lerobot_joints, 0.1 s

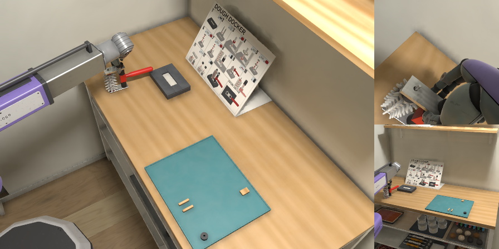R joints 2 89 193 36 -79 -77, 749 82 119, 2 0 -100, 33 94 0, 27, tips 15 26 122, 23 67 123, 6 68 122, -8 29 64, -17 31 57. Torso joints 708. Base. Camera 133 -940 1172, 45 44 -78, 70 -71 0
{"j1.pos": 2.4, "j2.pos": 89.3, "j3.pos": 193.3, "j4.pos": 35.8, "j5.pos": -78.7, "j6.pos": -77.5, "grip.pos": 29, "thumb_x.pos": 15.3, "thumb_y.pos": 25.6, "thumb_z.pos": 121.5, "index_x.pos": 23.3, "index_y.pos": 67.4, "index_z.pos": 123.0, "middle_x.pos": 5.8, "middle_y.pos": 67.7, "middle_z.pos": 122.4, "ring_x.pos": -7.7, "ring_y.pos": 29.1, "ring_z.pos": 64.2, "little_x.pos": -16.8, "little_y.pos": 30.8, "little_z.pos": 57.2, "t1.pos": 708.1, "forward.pos": 0.0, "left.pos": 0.0, "turn_left.pos": 0.0}

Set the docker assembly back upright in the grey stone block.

{"j1.pos": 2.4, "j2.pos": 89.5, "j3.pos": 193.4, "j4.pos": 35.9, "j5.pos": -78.8, "j6.pos": -77.4, "grip.pos": 13, "thumb_x.pos": 17.1, "thumb_y.pos": 43.0, "thumb_z.pos": 115.9, "index_x.pos": 22.1, "index_y.pos": 57.4, "index_z.pos": 121.0, "middle_x.pos": 5.5, "middle_y.pos": 58.7, "middle_z.pos": 119.4, "ring_x.pos": -8.2, "ring_y.pos": 29.3, "ring_z.pos": 63.6, "little_x.pos": -16.2, "little_y.pos": 30.9, "little_z.pos": 57.5, "t1.pos": 708.2, "forward.pos": -0.2, "left.pos": 0.0, "turn_left.pos": 0.0}
